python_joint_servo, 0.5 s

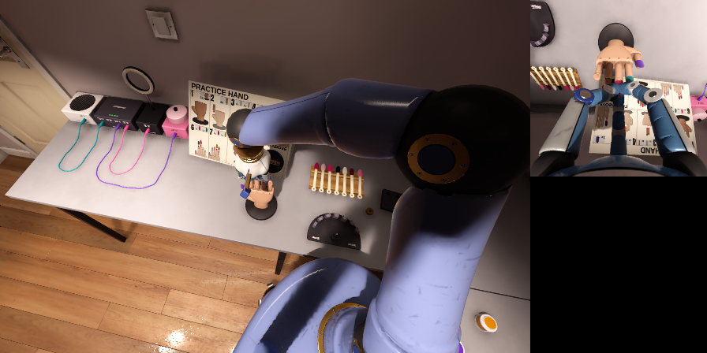R joints -34 27 39 110 -35 47 9, 281 405 237, 17 6 -98, 10 99 8, 0, tips 0 -6 146, 7 4 146, -7 4 146. Torso joints 597. Base. Head 33 59. Camera -4 188 825, 43 28 -86, 54 -84 0
arm.servo_j([-0.592, 0.480, 0.683, 1.912, -0.615, 0.815, 0.159])
arm.gripper.move(0.000)
arm.move_thumb(0.000, -0.006, 0.146)
arm.move_index(0.007, 0.004, 0.146)
arm.move_middle(-0.007, 0.004, 0.146)
torso.move(0.597)
base.move(0.000, 0.000, 0.000)
head.move(0.576, 1.032)

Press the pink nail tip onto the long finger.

arm.servo_j([-0.599, 0.492, 0.674, 1.914, -0.627, 0.805, 0.167])
arm.move_thumb(-0.002, 0.005, 0.139)
arm.move_index(-0.007, -0.003, 0.137)
arm.move_middle(0.010, -0.007, 0.134)
